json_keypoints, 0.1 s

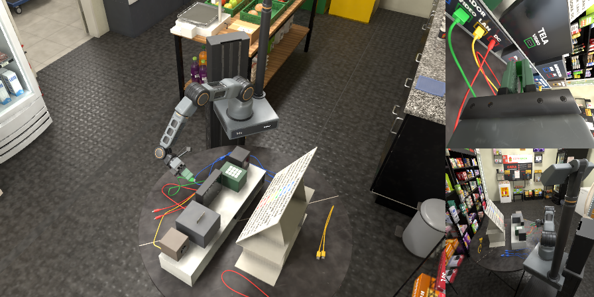R 407 -398 152, 82 50 -27, 41 -19 89, 12. Base. Camera 1545 -642 1535, -66 24 -72, 33 94 1
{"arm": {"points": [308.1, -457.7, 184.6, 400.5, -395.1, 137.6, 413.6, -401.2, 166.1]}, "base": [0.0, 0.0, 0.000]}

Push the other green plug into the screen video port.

{"arm": {"points": [313.7, -442.7, 175.8, 417.9, -393.0, 141.6, 423.8, -396.5, 160.4]}, "base": [-0.1, 0.0, 0.000]}
